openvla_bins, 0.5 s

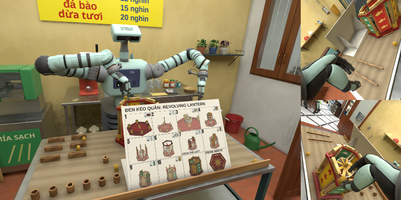R -129 -35 919, 8 92 38, 75 20 -64, 16, tips 12 19 104, 13 60 106, 5 37 62. L 300 -28 1080, -4 94 33, 12 -32 94, 29, tips 12 -19 104, 17 -60 106, 3 -60 105. Base. Camera 510, 3 -94 -33

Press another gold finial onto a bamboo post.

111 130 70 129 137 130 59 128 127 128 128 129 128 128 128 128 128 128 128 128 128 128 92 128 128 128 128 128 128 128 128 128 128 128 128
